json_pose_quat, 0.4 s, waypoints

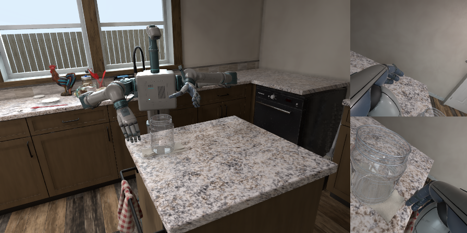R 616 -111 996, -14 11 -98, 93 36 -9, 60, tips 15 10 122, 21 85 123, 4 85 123, -13 85 119, -28 87 105. L 573 113 1135, 59 -70 -41, -76 -65 0, 93, tips 15 26 115, 21 -119 109, 4 -121 113, -13 -121 109, -29 -115 87. Camera 1553 8 1413, -94 7 -34, 9 99 -5
{"right": {"position": [0.616, -0.111, 0.996], "rotation": [0.088, -0.567, -0.819, -0.007], "gripper": 0.060, "thumb": [0.015, 0.010, 0.122], "index": [0.021, 0.085, 0.123], "middle": [0.004, 0.085, 0.123], "ring": [-0.013, 0.085, 0.119], "little": [-0.028, 0.087, 0.105]}, "left": {"position": [0.573, 0.113, 1.135], "rotation": [0.228, 0.762, -0.354, 0.491], "gripper": 0.093, "thumb": [0.015, 0.026, 0.115], "index": [0.021, -0.119, 0.109], "middle": [0.004, -0.121, 0.113], "ring": [-0.013, -0.121, 0.109], "little": [-0.029, -0.115, 0.087]}}

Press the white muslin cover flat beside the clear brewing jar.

{"right": {"position": [0.554, -0.179, 1.034], "rotation": [0.033, -0.593, -0.804, 0.001], "ring": [-0.013, 0.085, 0.120], "little": [-0.028, 0.086, 0.105]}, "left": {"position": [0.573, 0.112, 1.135], "rotation": [0.228, 0.763, -0.354, 0.491], "index": [0.021, -0.119, 0.108], "ring": [-0.012, -0.121, 0.109]}}
